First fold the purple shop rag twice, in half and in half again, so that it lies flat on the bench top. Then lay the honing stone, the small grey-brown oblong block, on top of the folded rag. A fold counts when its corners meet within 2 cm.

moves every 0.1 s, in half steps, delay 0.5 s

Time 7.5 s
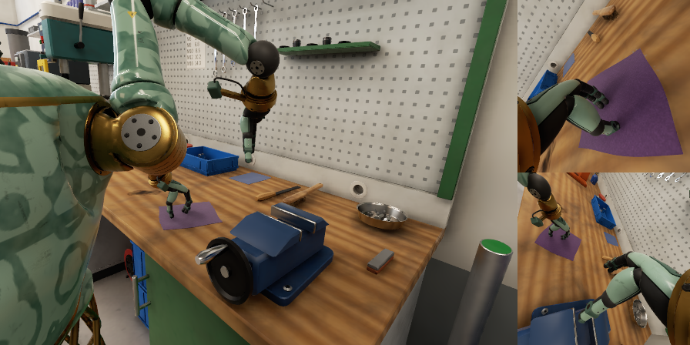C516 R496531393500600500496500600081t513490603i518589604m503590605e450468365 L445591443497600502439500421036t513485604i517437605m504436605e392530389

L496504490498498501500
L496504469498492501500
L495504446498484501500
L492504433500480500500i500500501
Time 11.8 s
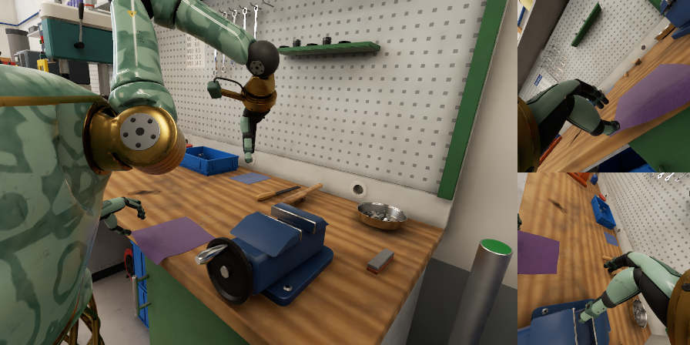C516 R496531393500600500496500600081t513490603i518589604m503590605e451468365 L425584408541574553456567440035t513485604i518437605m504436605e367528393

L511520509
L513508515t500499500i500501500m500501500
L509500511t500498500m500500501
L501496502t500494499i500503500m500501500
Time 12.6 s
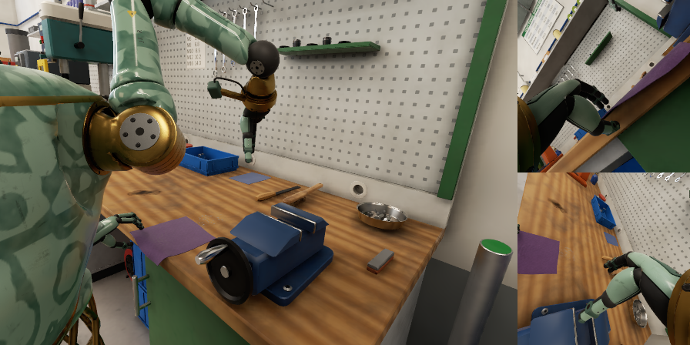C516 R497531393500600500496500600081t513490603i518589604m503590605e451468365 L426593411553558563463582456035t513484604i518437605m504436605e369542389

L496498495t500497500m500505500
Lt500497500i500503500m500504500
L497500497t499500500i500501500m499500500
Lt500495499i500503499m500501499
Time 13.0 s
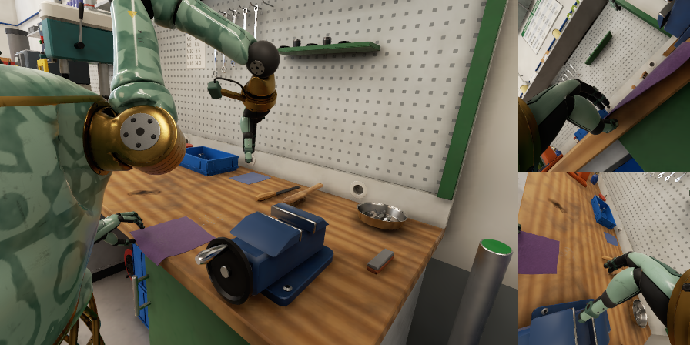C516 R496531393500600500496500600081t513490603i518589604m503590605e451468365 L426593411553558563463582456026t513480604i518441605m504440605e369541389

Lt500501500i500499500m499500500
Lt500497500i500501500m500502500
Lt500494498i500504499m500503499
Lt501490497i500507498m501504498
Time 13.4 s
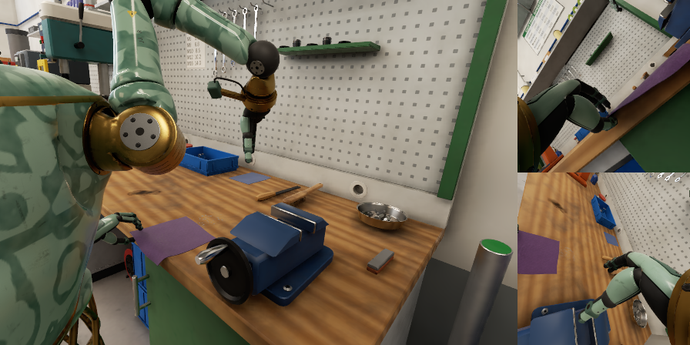C516 R497531393500600500496500600081t513490603i518589604m503590605e451468365 L425592411553557563463582456019t513477604i518445605m503445605e369541389

Lt500502501i500498501m500499501
L500500500t500501501i500498501m500500501
L501500502t500497500i500501500m500501500
Lt500503501i500499500m500499500
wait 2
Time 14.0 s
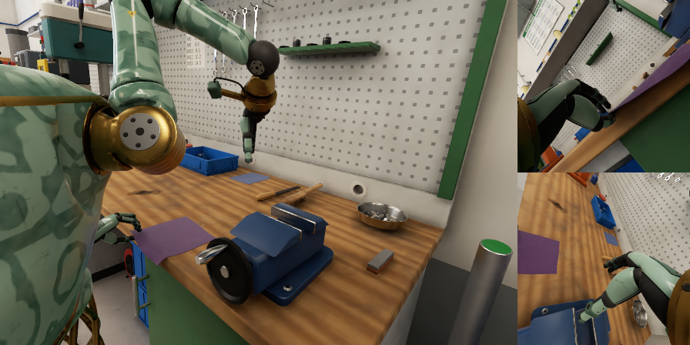C516 R496531393500600500496500600081t513490603i518589604m503590605e451468365 L425592411553557563463582456006t513469602i518450603m504449604e369541389

Li500499501
hold
hold
Lt500495500i500505500m500504500
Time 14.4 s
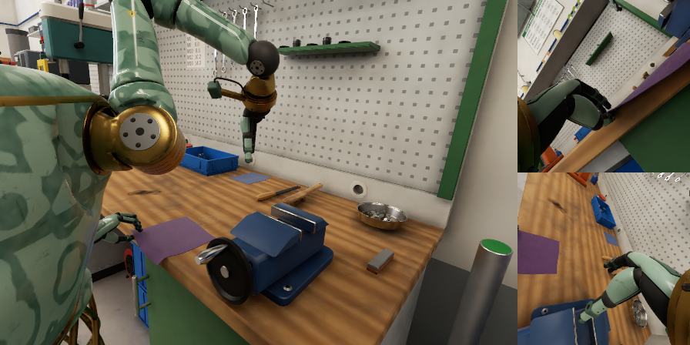C516 R497531393500600500496500600081t513490603i518589604m503590605e451468365 L426592411553557563463582456010t513471604i518448604m504448605e369541389

Li500506500
Lt500495500i500506500m500505500
Lt500495500i500506500m500505500
Lt500496500i500506500m500505500
Lt500495500i500507499m500505500
Lt500495500i500507498m500505500
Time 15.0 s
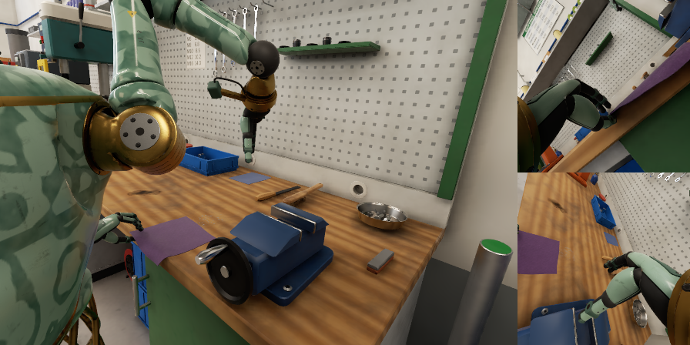C516 R496531393500600500496500600081t513490603i518589604m503590605e451468365 L426592411553557563463582456011t513473605i518449606m503448605e369541389

Lt500493500i500507498m500506500
Lt500496499i500503499m500507499
Lt500492497i499505498m500504498
Lt500489497i499507497m500506497
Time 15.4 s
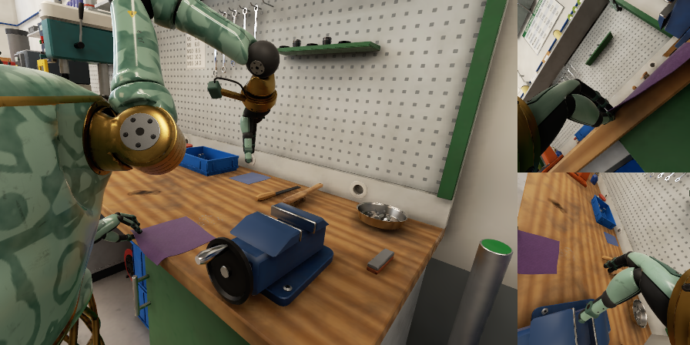C516 R497531393500600500496500600081t513490603i518589604m503590605e451468365 L426592411553557563463582456001t513468605i518455606m503453605e369541389

Lm501505498
hold
L497504497e490506498
Le468516491
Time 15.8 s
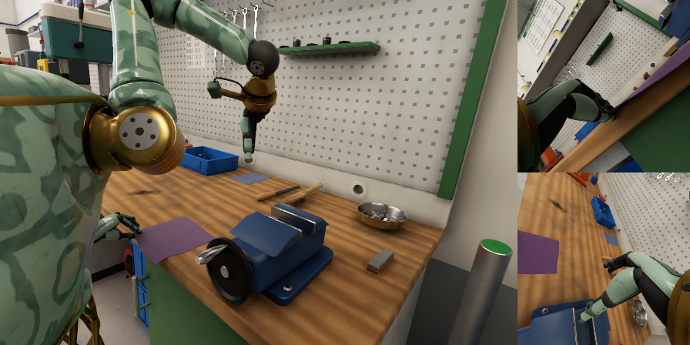C516 R496531393500600500496500600081t513490603i518589604m503590605e451468365 L425592411553557563463582457000t513469606i518457606m503455607e369541389

Le451524484
Le448528477
Le449530472
Le454532469
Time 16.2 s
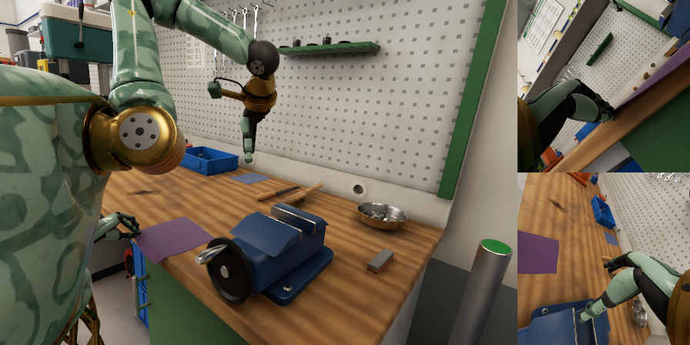C516 R496531393500600500496500600081t513490603i518589604m503590605e451468365 L425592411553557563463582457000t512468606i518458605m504455607e368541389

Le458532465
L501498502492500507500e467512478
L505488506480500517500e479480503
L509480511474500522500
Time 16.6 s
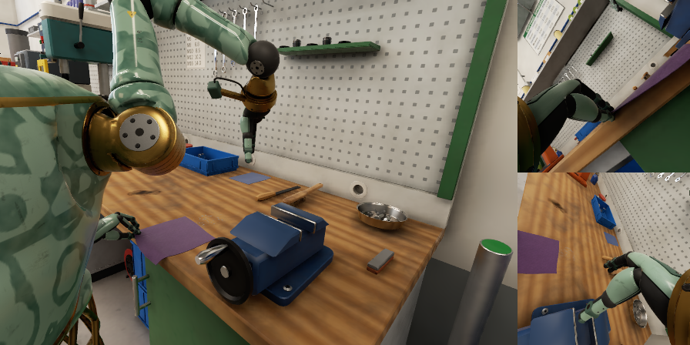C516 R496531393500600500496500600081t513490603i518589604m503590605e451468365 L425592411553557563463582456000t512468606i518458605m504455607e358547384

L512476511472500522500
L511478509472502522500
L514478509474502522500
L514478509474500522500
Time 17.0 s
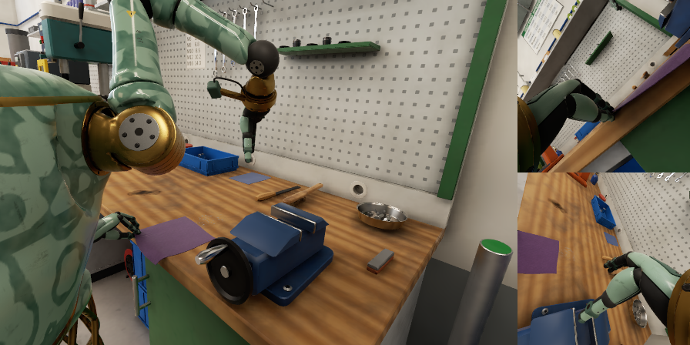C516 R496531393500600500496500600081t513490603i518589604m503590605e451468365 L426591411550562561460579453000t512468606i518459605m504455607e350548380

L511478509473500524500
L511478512473500524500
L514476517473500524500
L514476519473498524500
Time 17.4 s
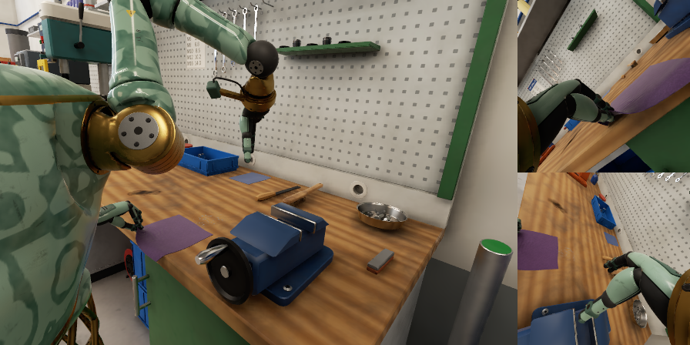C516 R496531393500600500496500600081t513490603i518589604m503590605e451468365 L427587414538581545448559438000t511468606i518460605m504458606e351537387

L514478519473498524500e552426505
L516480521473500524500
L516480521470500523500
L513480521472498522500e573444484
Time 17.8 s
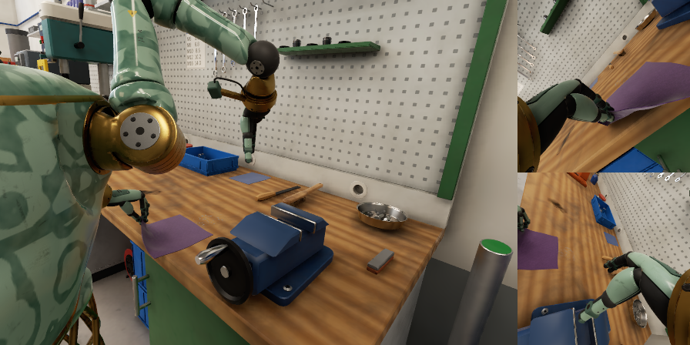C516 R496531393500600500496500600081t513490603i518589604m503590605e451468365 L430583416522594527439535429000t511468606i518460605m504458606e359521392

L517476522477496520500e553484491
L515482514481498514500e531512499
hold
L496500495
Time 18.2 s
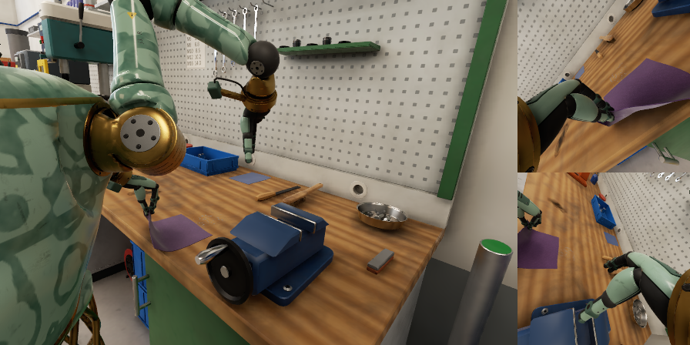C516 R497531393500600500496500600081t513490603i518589604m503590605e450469365 L433579421504600506435507424000t511468606i518460605m504458606e373504392

hold
hold
hold
hold
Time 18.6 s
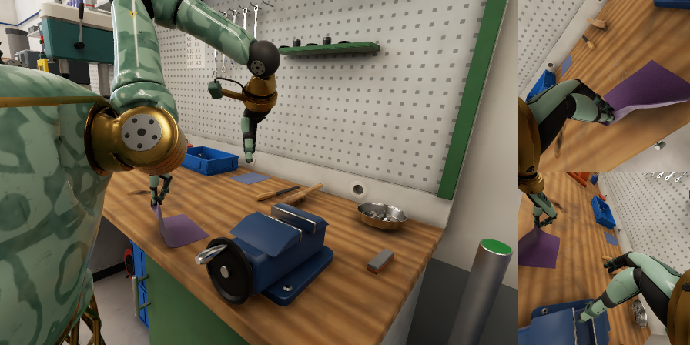C516 R497531393500600500496500600081t513490603i518589604m503590605e450468365 L437574425491599490437487424000t511468606i518460605m504458606e380502391

L498502494
hold
L498500494
hold
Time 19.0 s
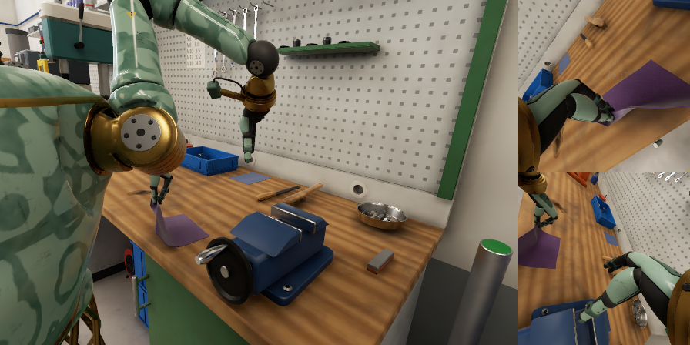C516 R496531393500600500496500600081t513490603i518589604m503590605e450468365 L436574425491599490437487424000t511468606i518460605m504458606e380502391

hold
L509506511498500501500
L523512523497500503500
L526514527
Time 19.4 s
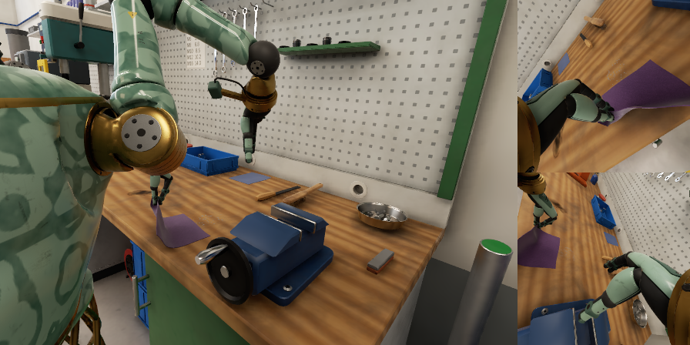C516 R497531393500600500496500600081t513490603i518589604m503590605e450468365 L436575425491599490437487424000t511468606i518460605m504458606e380502391

L526514527498498501500
L525516526
L521516524
L516516521506500495500
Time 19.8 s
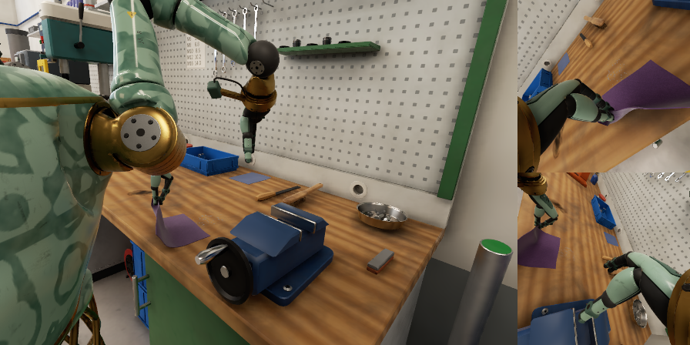C516 R496531393500600500496500600081t513490603i518589604m503590605e450468365 L438575426491599489437485424000t511467606i518459605m504458606e383506391

L511518519511500491500
L507518518513500491500
L505518514512500492500
L505518512511500491500
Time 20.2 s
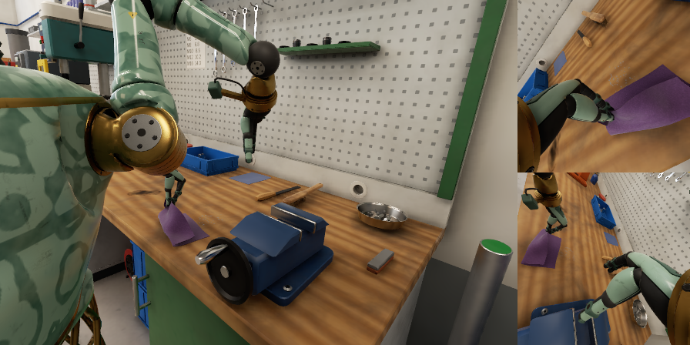C516 R497531393500600500496500600081t513490603i518589604m503590605e450468365 L445579433489599487438483424000t511467606i518459605m504458606e392517390

L504516507509500492500
L505514506508500493500
L502516506508500493500
L497510500
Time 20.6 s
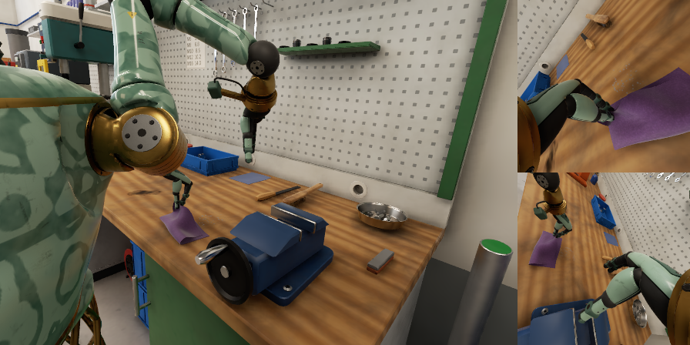C516 R496531393500600500496500600081t513490603i518589604m503590605e450468365 L448583439495600494437492423000t511467606i518459605m504458606e395523389

hold
hold
hold
hold
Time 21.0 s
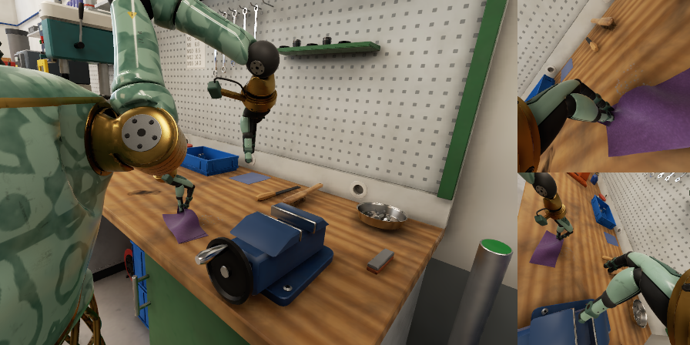C516 R497531393500600500496500600081t513490603i518589604m503590605e450468365 L450587442500600500436500423000t511467606i518459605m504458606e397528387

L505494490502502499500e505520493
L502494493502500499500t502492498i499502499m500501499e505532490
L490498498t502500499i500494501m500495499e502522493
L490498498503498500500t502498498i500497500m500498499
L497494497t502507498i500487500m500490499
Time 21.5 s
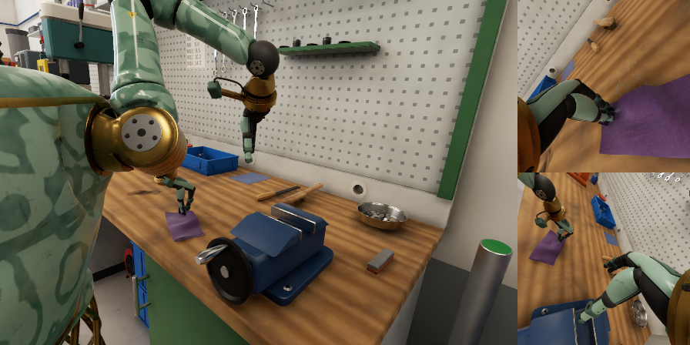C516 R496531393500600500496500600081t513490603i518589604m503590605e450468365 L450588443501600501437501423000t511467606i518459605m504458606e397529387

L499494496503500497500t503508498i500483500m500490500
L503492497506500495500t502509499i499484499m500492500
L505492503509500492500t500504500i500495499
L507488502509500492500t500501501i500502500
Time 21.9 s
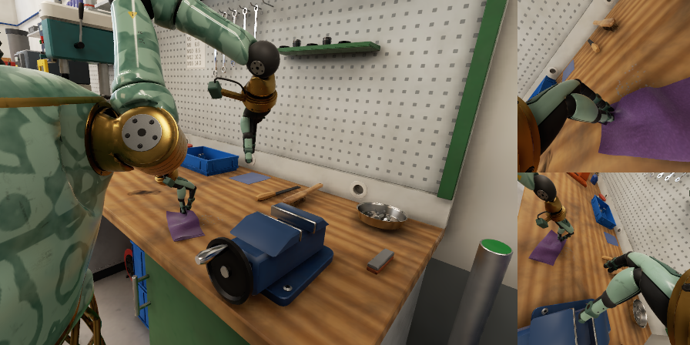C516 R497531393500600500496500600081t513490603i518589604m503590605e450469365 L451588443501600502437502423000t511468605i518458605m504455605e397533386

L506484500508500493500
L503474500506500495500t500499500
L502466499
L499462496500500500500
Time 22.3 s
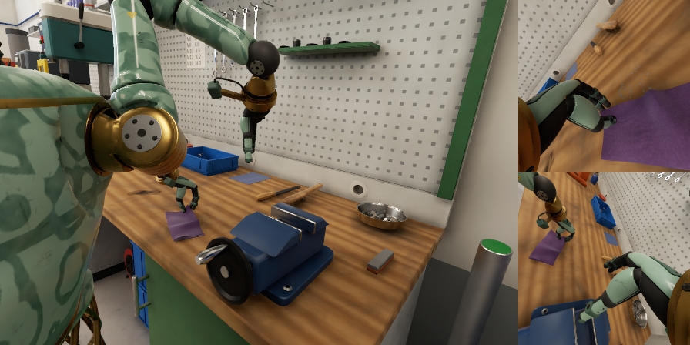C516 R497531393500600500496500600081t513490603i518589604m503590605e450469365 L452587445505600506437507423019t513476604i517443605m504446605e397533385

L498462494498500501500
L496476493
hold
L495498494
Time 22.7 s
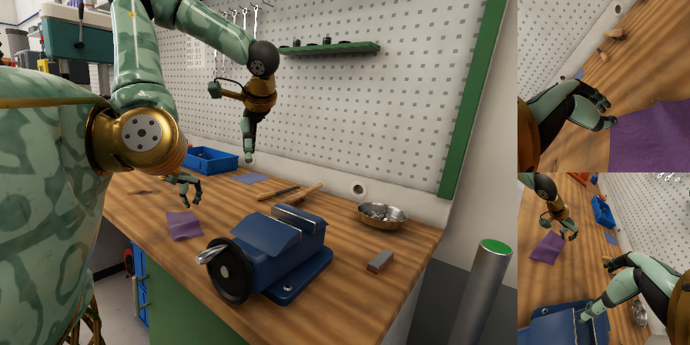C516 R496531393500600500496500600081t513490603i518589604m503590605e450469365 L454581447508599510437513423016t513475604i518446605m504446605e397531386

hold
hold
hold
hold
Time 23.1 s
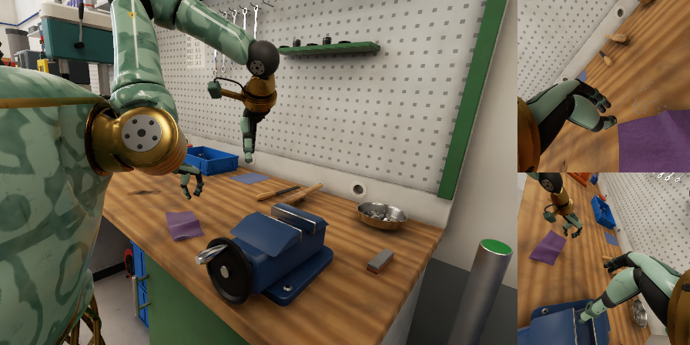C516 R497531393500600500496500600081t513490603i518589604m503590605e450469365 L455577447507599509437512423016t513475604i518446605m504446605e397528387

L499504472496486498500t500502500i500498500m500498500
L500510452492472497500t500505500i500495500m500495500
L498512443490468495500
L500512442489468494500t500504500i500496500m500496500
L500512442489468494500t500504500i500496500m500497500
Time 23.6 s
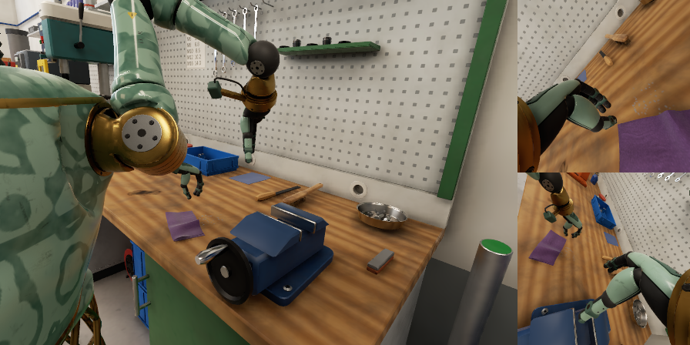C516 R497531393500600500496500600081t513490603i518589604m503590605e450469365 L455577447507599509437512423016t513475604i518446605m504446605e397528387

L501512443489466494500t500504500i500496500m500496500
L502512445489466494500t500504500i500496500m500496500
L501512449490470495500t500503500
L498508467495482497500
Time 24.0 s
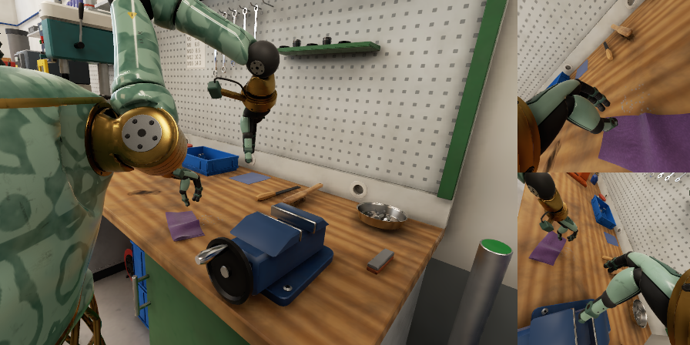C516 R496531393500600500496500600081t513490603i518589604m503590605e450469365 L456580436509599504456508410025t513480604i518442605m504441605e391528390

hold
hold
hold
hold
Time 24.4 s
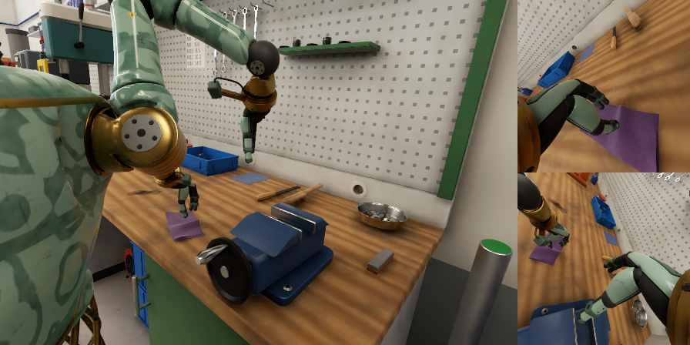C516 R497531393500600500496500600081t513490603i518589604m503590605e450469365 L457582425513599500480503402034t513484604i518437605m504437605e392529389

hold
L497496500
hold
hold
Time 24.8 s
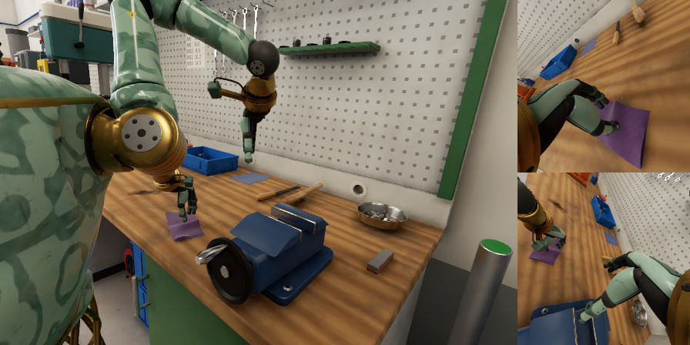C516 R496531393500600500496500600081t513490603i518589604m503590605e450469365 L457583424514599500482502402035t513485604i518437605m504437605e392530389

hold
hold
Le508478501
Le514462501
Le517460498
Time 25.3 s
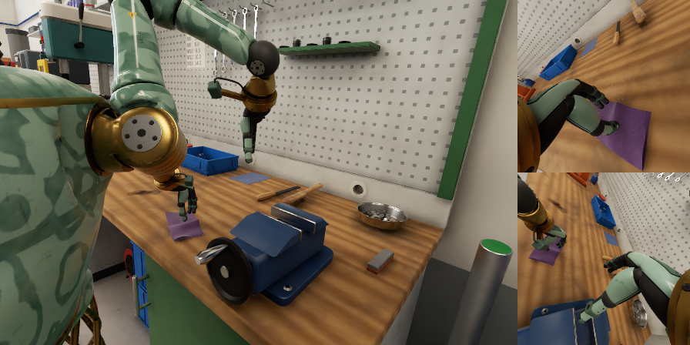C516 R497531393500600500496500600081t513490603i518589604m503590605e450469365 L457582424514599500482502402035t513485604i518437605m504437605e392529389

L496500495e517462496
L496514495e516488494
L497528497e513516494
L497528497e509524495
L496522498e509516495
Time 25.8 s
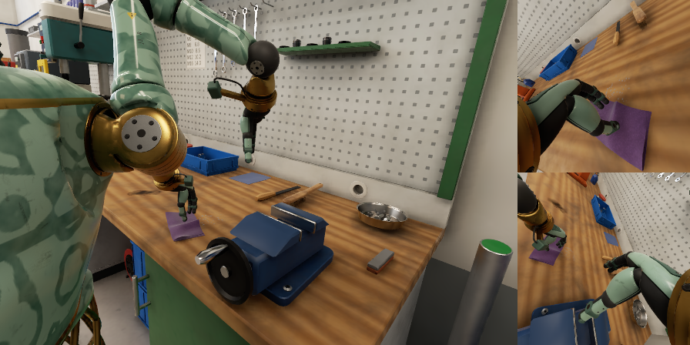C516 R497531393500600500496500600081t513490603i518589604m503590605e450469365 L457583424514599500482502402035t513485604i518437605m504437605e394523389

L496520495e507520496
L496518495
L497510497
L496504495
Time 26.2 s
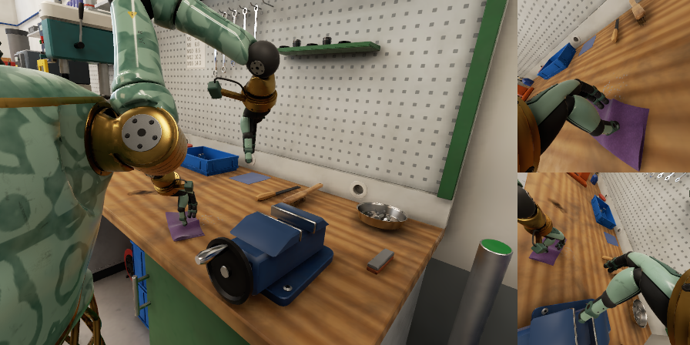C516 R497531393500600500496500600081t513490603i518589604m503590605e450469365 L457587424514599500482502402035t513485604i518437605m504437605e396522388

L488504495500512503500
L476504494500528506500
L469504495499534508500m499499501
L469502495499534508500
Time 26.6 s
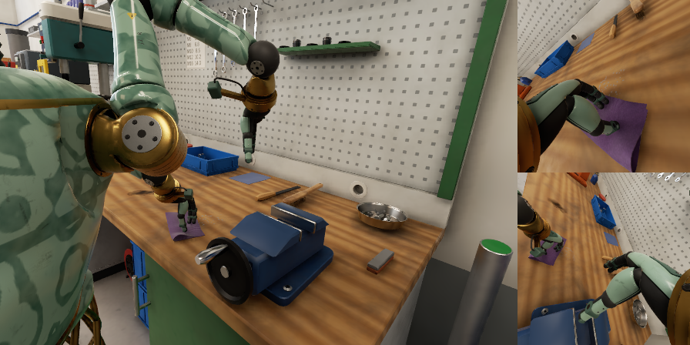C516 R497531393500600500496500600081t513490603i518589604m503590605e450469365 L457591424514599500482502402035t513485604i518437605m504437605e396525388

L471502494501534507500
L471504494502536509500
L469504492502536509500m500499501
L469504492502534509500
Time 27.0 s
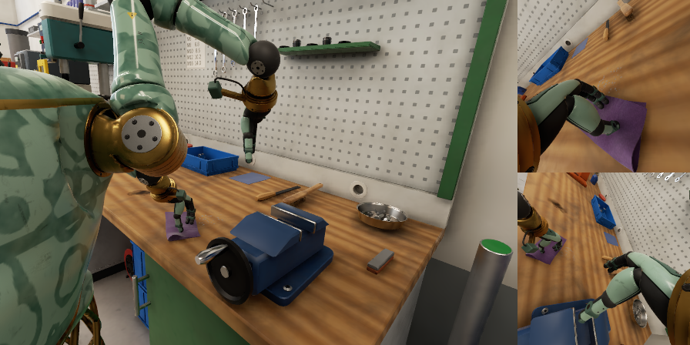C516 R497531393500600500496500600081t513490603i518589604m503590605e450469365 L453591423510599498466502406035t513485604i518437605m504437604e391523390

L469504492504534507500
L469504492505536506500m500499501
L469504492505536506500e477492504
L469504492505534506500e479492503
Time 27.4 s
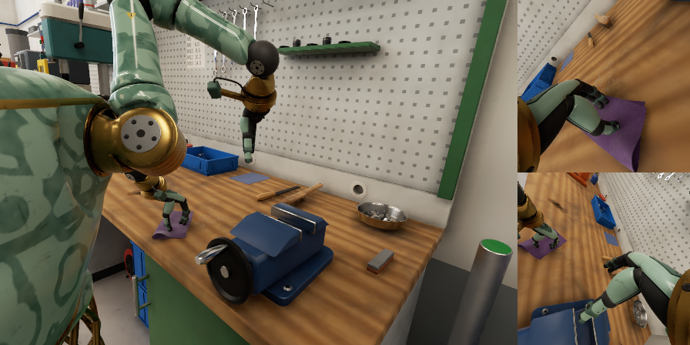C516 R496531393500600500496500600081t513490603i518589604m503590605e450469365 L447591423503600498442500418035t513485604i518436605m503436605e385519392

L470504489505534506500m500500501
L470504489507534505500
L470504489507536505500i500502500
L470504489507536505500
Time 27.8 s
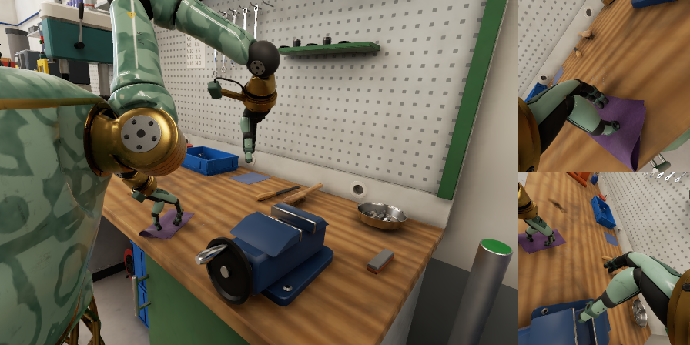C516 R497531393500600500496500600081t513490603i518589604m503590605e450469365 L441591422499600502423500436036t513485604i518436605m503436606e379517393

L470504489508534503500m500501499
L470504489507532502500i500502500
L476504491504522502500
Li500502500
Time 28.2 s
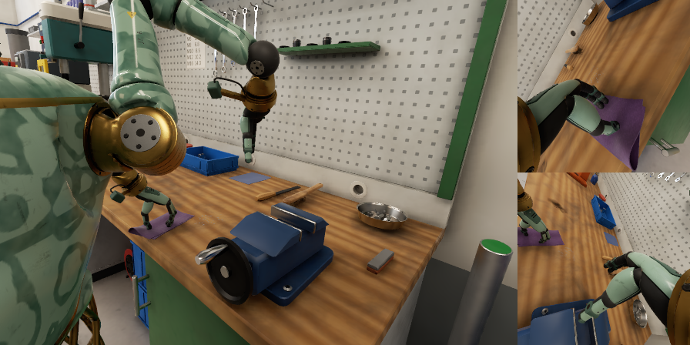C516 R496531393500600500496500600081t513490603i518589604m503590605e450469365 L436590421497600508409501459036t513485604i518435605m503436606e376512393

L493504492i500502500
hold
Le497508503
hold
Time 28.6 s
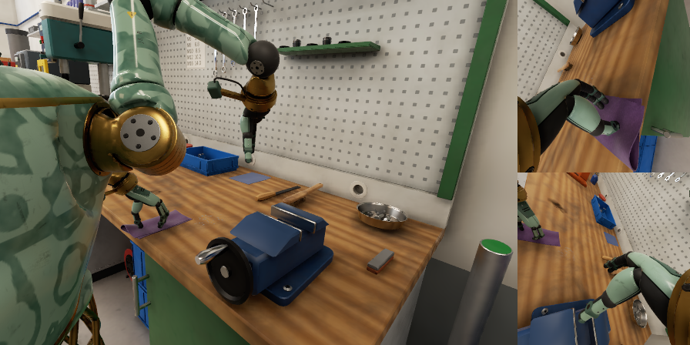C516 R497531393500600500496500600081t513490603i518589604m503590605e450469365 L431591421498599514402501480035t513485604i518436605m503437605e381505392

Le493510504
hold
Li501501500
Le498508501
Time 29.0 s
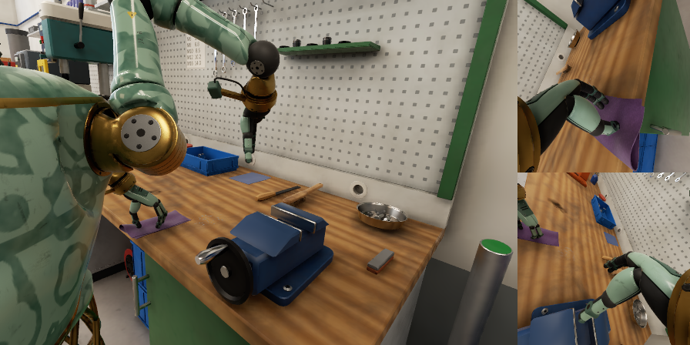C516 R496531393500600500496500600081t513490603i518589604m503590605e450469365 L430590421498599514402501480035t513485604i517437605m503437605e380505392

hold
hold
hold
Le497510503
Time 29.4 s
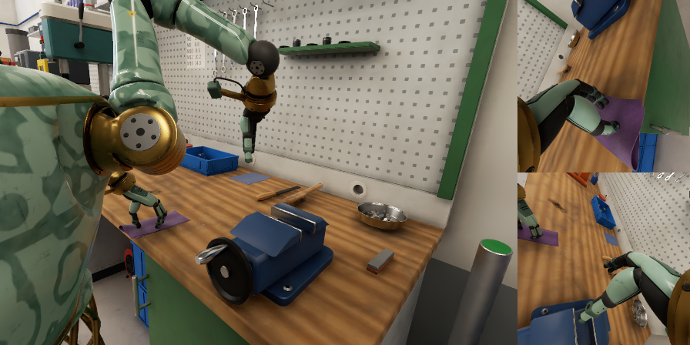C516 R496531393500600500496500600081t513490603i518589604m503590605e450468365 L430590420498599514402501480035t513485604i517437605m503437605e378506392

Li500499500
hold
L496494495500500500500
L495480494502498499500
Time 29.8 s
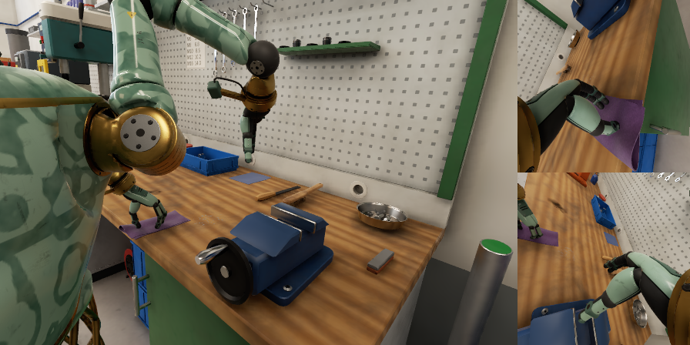C516 R496531393500600500496500600081t513490603i518589604m503590605e450469365 L430591420498599514402501480035t513485604i518437605m503437605e377507392

L491476492505492490500
L485484489509486479500e444510503
L483492486509482474500e436526503
L484494485510480472500e431542500
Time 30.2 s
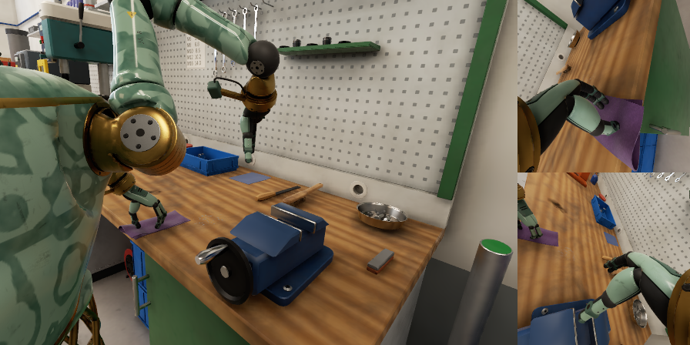C516 R496531393500600500496500600081t513490603i518589604m503590605e450469365 L430590420498599514402501480035t513485604i518437605m503437605e376507393

L481496487510480472500e432554495
L481496487510482472500
L484498488510482472500
L485498486510480472500
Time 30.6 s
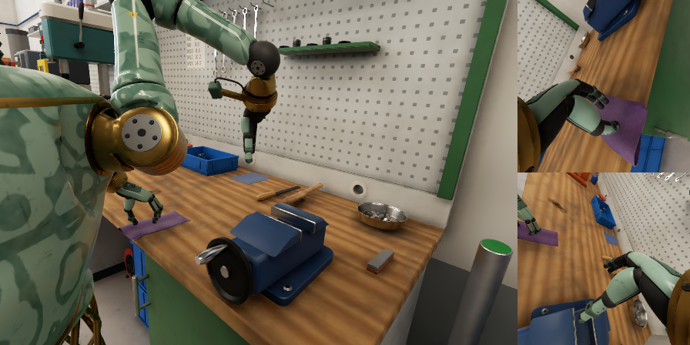C516 R497531393500600500496500600081t513490603i518589604m503590605e450468365 L428586419510598519405515471035t513485604i518436605m503437605e365508393

L483496486510480472500
L483496486510480475500
L483498486510480475500
L485498486510482472500
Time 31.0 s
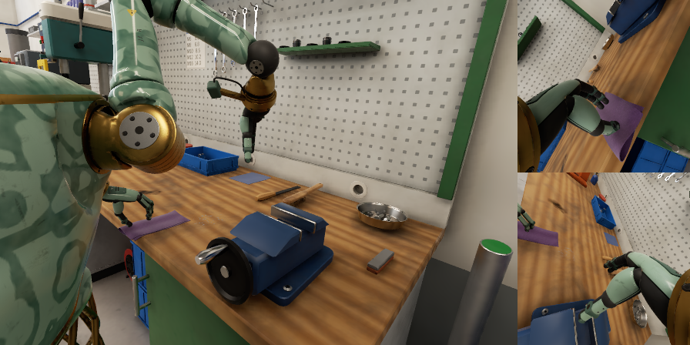C516 R496531393500600500496500600081t513490603i518589604m503590605e451468365 L425585416526592530416537460035t513485604i518436605m503437605e351520390

L487500488510482472500
L488502489510482472500
L489510491510484475500
L489522491514490480500
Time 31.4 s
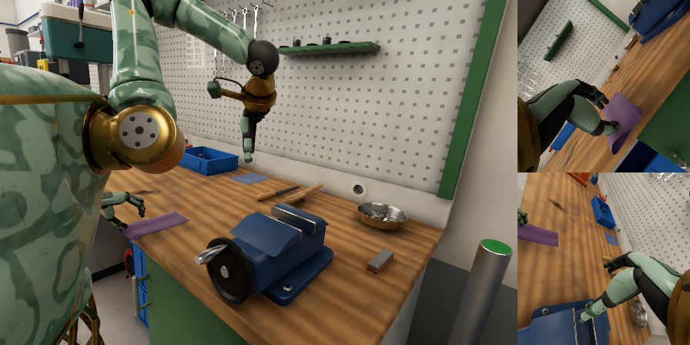C516 R496531393500600500496500600081t513490603i518589604m503590605e451468365 L422584414538582542433556452035t513485604i518436605m503437605e342532384

L493534492514496483500e510546478
L498542494512498487500
L503536500511500491500
L509522508506500495500
